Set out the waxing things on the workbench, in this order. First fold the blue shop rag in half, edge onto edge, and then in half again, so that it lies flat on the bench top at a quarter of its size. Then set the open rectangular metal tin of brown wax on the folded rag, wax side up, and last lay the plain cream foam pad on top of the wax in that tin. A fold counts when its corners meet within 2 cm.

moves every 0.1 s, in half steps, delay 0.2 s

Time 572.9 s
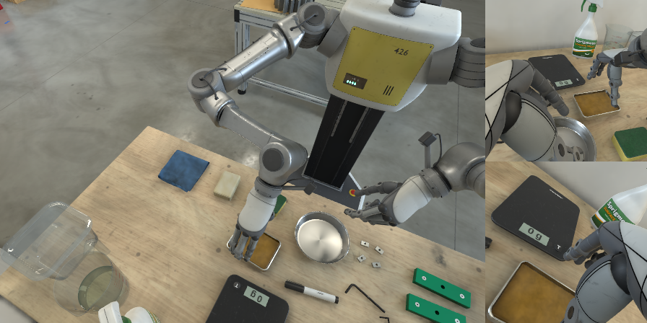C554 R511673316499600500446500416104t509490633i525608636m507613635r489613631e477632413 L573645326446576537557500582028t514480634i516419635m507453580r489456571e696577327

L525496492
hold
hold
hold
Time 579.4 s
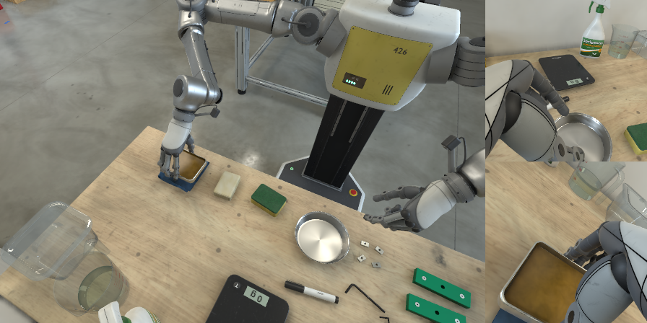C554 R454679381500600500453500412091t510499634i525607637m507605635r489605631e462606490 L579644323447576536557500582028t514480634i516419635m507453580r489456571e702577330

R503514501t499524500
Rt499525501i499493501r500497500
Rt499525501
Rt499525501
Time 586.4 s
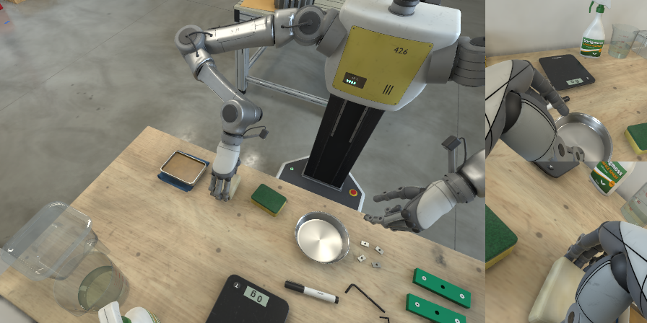C554 R492686365500600500463500407082t511502633i525600635m507600635r489599631e461628468 L579644323447576536557500582028t514480634i516419635m507453580r489456571e702577330

R501496502t500511501r500497500
R501488502t500508500
R501476502t500507500i500497500m500498500r500497500
R503466501t500506500
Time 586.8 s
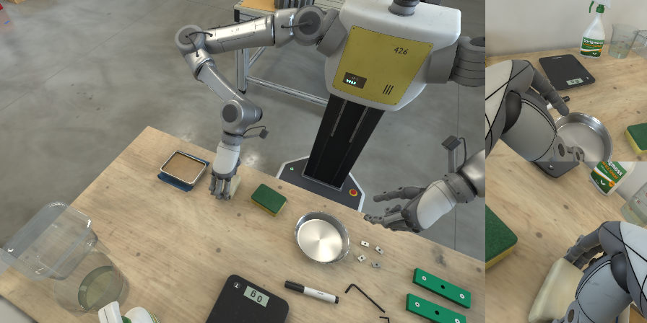C554 R492686365500600500463500407073t512508634i525596636m506598635r489596631e461628469 L579644323447576536557500582028t514480634i516419635m507453580r489456571e702577330

R503458501t500505500i500497500m500497500r500497500
R501460502t500503500i500498500m500498500
R501462502t500502500i500499500r500497500
R501472502t500501500
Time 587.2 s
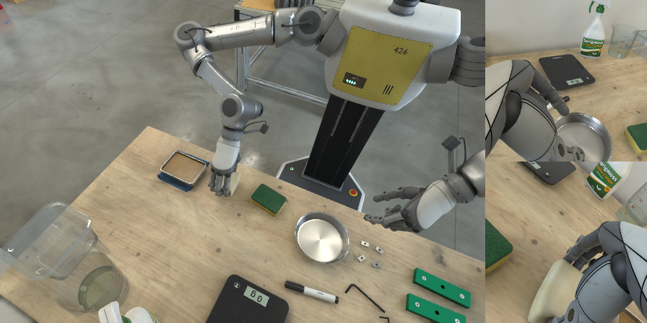C554 R492679365500600500463500407071t512509634i525595636m506597635r489594631e460623468 L579644323447576536557500582028t514480634i516419635m507453580r489456571e702577330

R501480502t500501500
Rt500501500i500500499
hold
Rt500503500i500499500
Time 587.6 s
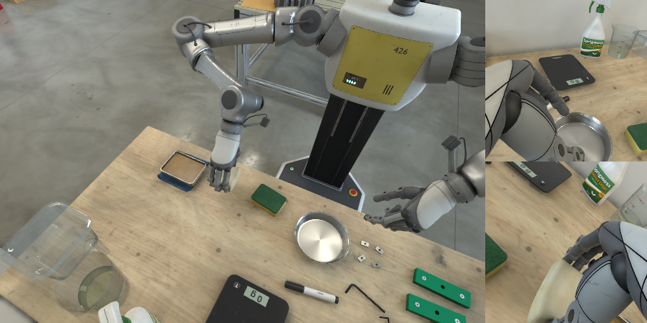C554 R492674365500600500463500407074t511507634i525595636m506597635r489593631e460621468 L579644323447576536557500582028t514480634i516419635m507453580r489456571e702577330

hold
R501496502500498500500t500503500i500499500
R493494505500492500500
R487490510500484500500i500499500
R480488513500476500500
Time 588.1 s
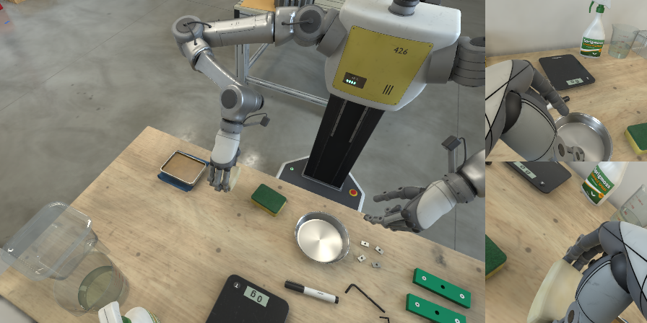C554 R492673365500600500463500407075t511505634i525596635m506597635r489593631e460620468 L579644323447576536557500582028t514480634i516419635m507453580r489456571e702577330

R472484516500470500500t500503500
R468484518500464500500i500499500m500499500
R467484519500462500500
R465488519500462500500
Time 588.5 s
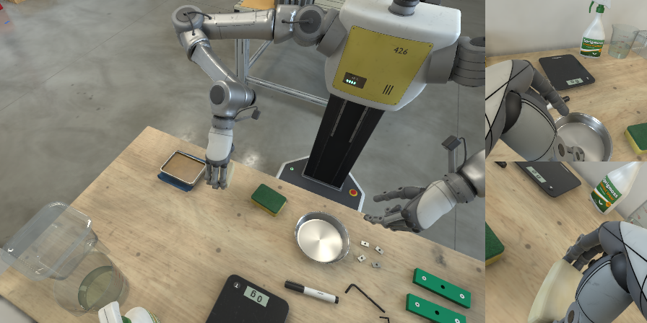C554 R487671368500600500482500402076t511505634i525597635m506597635r489593631e460611477 L579644323447576536557500582028t514480634i516419635m507453580r489456571e702577330

R465492519499462498500
R467494519499462498500
R467496519500462500500t500503500m500499500
R467500519501462502500m500500499
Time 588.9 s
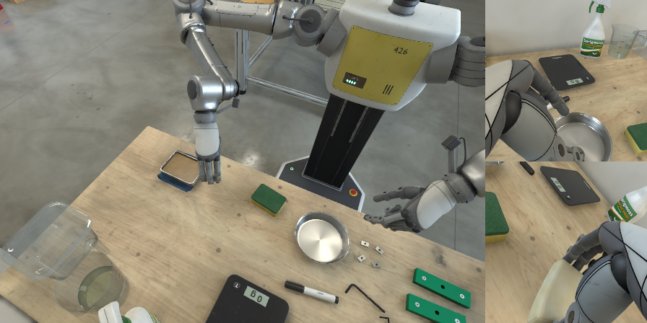C554 R479669371501600500511500401076t511504634i525597635m506597635r489593631e461602482 L579644323447576536557500582028t514480634i516419635m507453580r489456571e702577330

R467500519501462502500m500500499
R467500519500462500500m500500501
R467500519500462500500
R467500519500462500500m500499500
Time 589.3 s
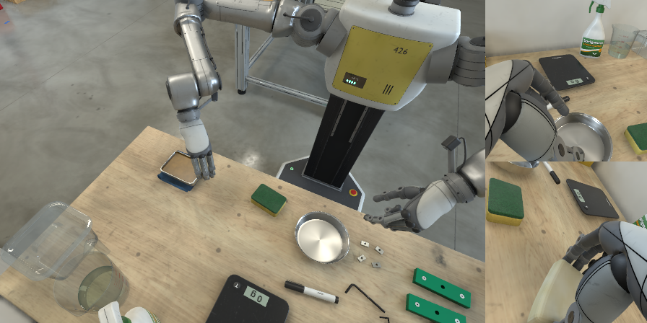C554 R472669375500600500538500407077t511504634i525597635m506597635r489593631e461599483 L579644323447576536557500582028t514480634i516419635m507453580r489456571e702577330

R467500519502460499500e495514478
R468500518502460499500e494512470
R468500518503460501500e494518472
R469504520503462501500
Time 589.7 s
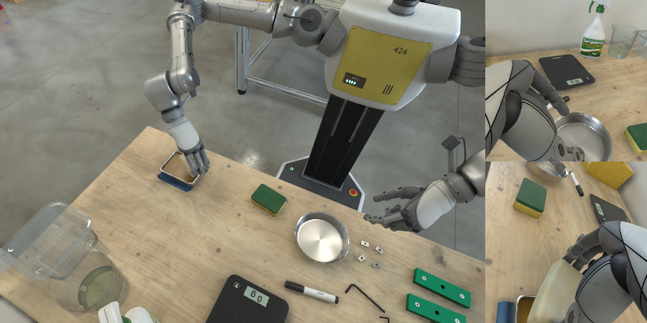C554 R465670378500600499559499419077t511504634i525597635m506597635r489593631e461600481 L579644323447576536557500582028t514480634i516419635m507453580r489456571e702577330

R471506519503462501500
R474508516501464502500
R480514513501466502500
R485532511503478501500
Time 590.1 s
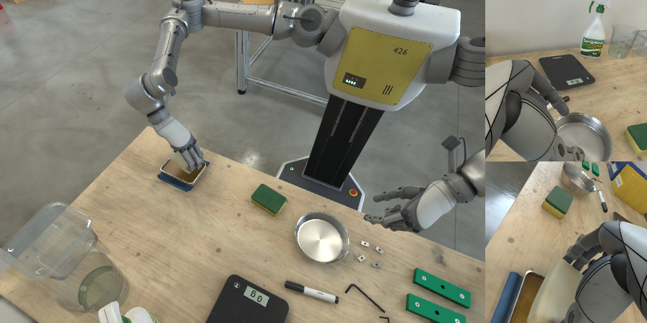C554 R458671382500600499581499442077t511504634i525597635m506597635r489593631e459605475 L579644323447576536557500582028t514480634i516419635m507453580r489456571e702577330

R487544510
R492540508
R497526503
R503512501
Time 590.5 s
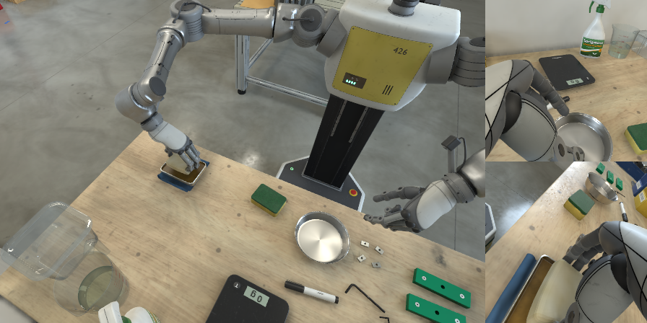C554 R454677383500600500588500453077t511504634i525597635m506597635r489593631e459609472 L579644323447576536557500582028t514480634i516419635m507453580r489456571e702577330

hold
hold
hold
hold
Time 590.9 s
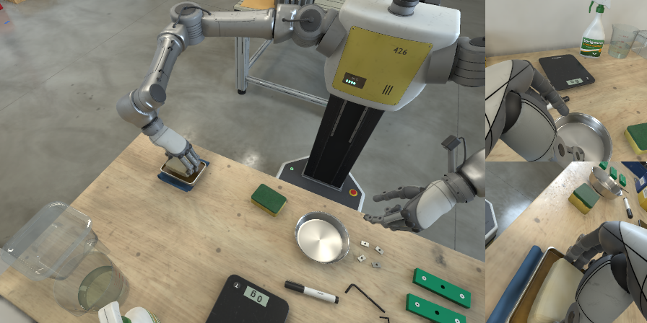C554 R454681384500600500588500453077t511504634i525597635m506597635r489593631e459611472 L579644323447576536557500582028t514480634i516419635m507453580r489456571e702577330

Rt500503500i500499500
Rt500500501i500502500m500502500r500503501
Rt499495501i500507501m500507501r500510501
Rt499492500i500509500m500510500r500513500
Rt499493499i500507500r500511499
hold
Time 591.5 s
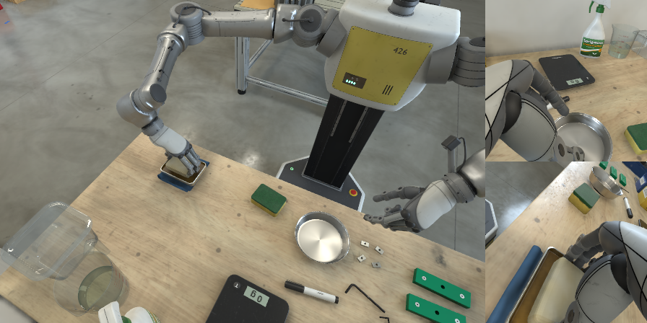C554 R454681384500600500588500453090t510498634i525604636m507604636r489603632e459611472 L579644323447576536557500582028t514480634i516419635m507453580r489456571e702577330

R503494501t500499500m500501500r500502500
R503478501
R503458503
R506438508
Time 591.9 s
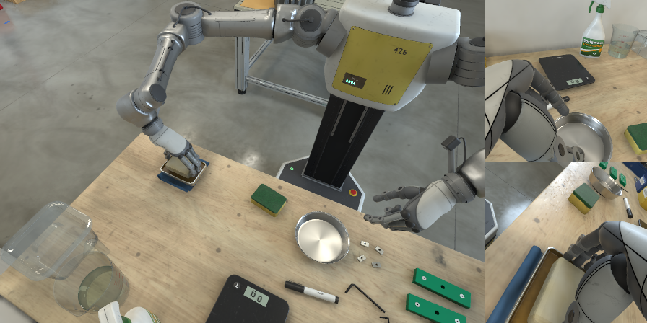C554 R454679384500600500588500453097t509494634i525607636m507608635r488608631e459610472 L579644323447576536557500582028t514480634i516419635m507453580r489456571e702577330

R507426517e501464513
R510420533e506452528
R512422549e509450542
R519430564e515452555
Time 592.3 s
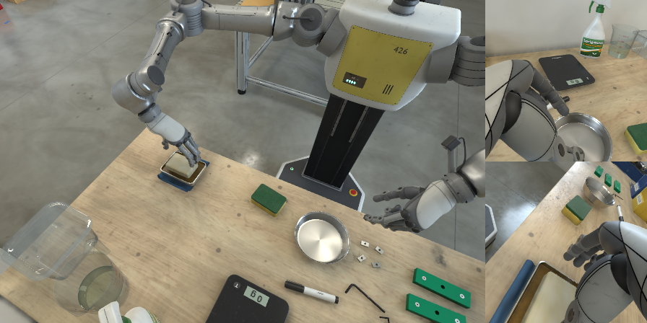C554 R454665387499600500588501453097t509495634i525607636m507608635r489608631e460602477 L579644323447576536557500582028t514480634i516419635m507453580r489456571e702577330

R520436567e520446557
R519446564
R516456552
R512468538
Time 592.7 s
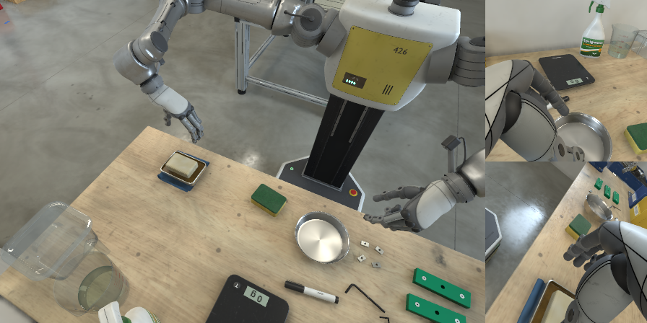C554 R457653399499600500588501453097t509495634i525607636m507608635r489608631e463593487 L579644323447576536557500582028t514480634i516419635m507453580r489456571e702577330

R507478525
R504488514
hold
R503498503
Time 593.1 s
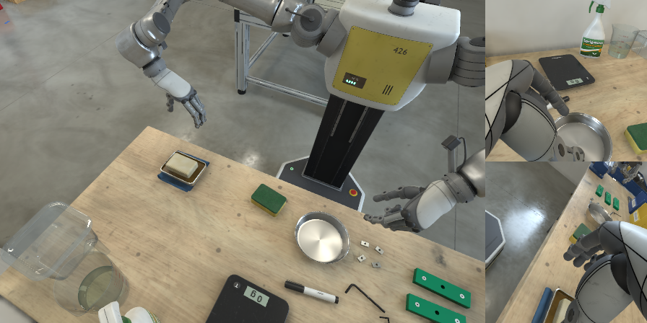C554 R459647406500600500588500453097t509495634i525607636m507608635r489608631e467585494 L579644323447576536557500582028t514480634i516419635m507453580r489456571e702577330

hold
hold
hold
hold
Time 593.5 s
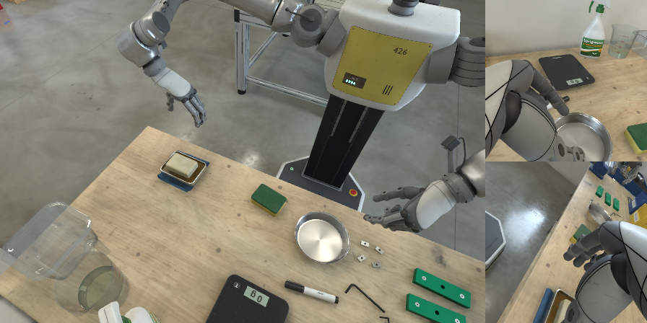C554 R459647406500600500588500453097t509495634i525607636m507608635r489608631e467585494 L579644323447576536557500582028t514480634i516419635m507453580r489456571e702577330

hold
hold
hold
hold
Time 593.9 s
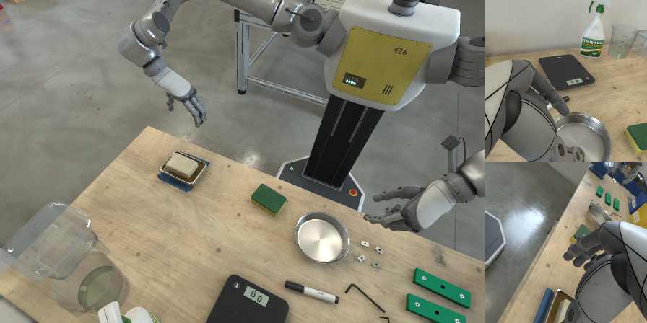C554 R459647406500600500588500453097t509495634i525607636m507608635r489608631e467585494 L579644323447576536557500582028t514480634i516419635m507453580r489456571e702577330

done
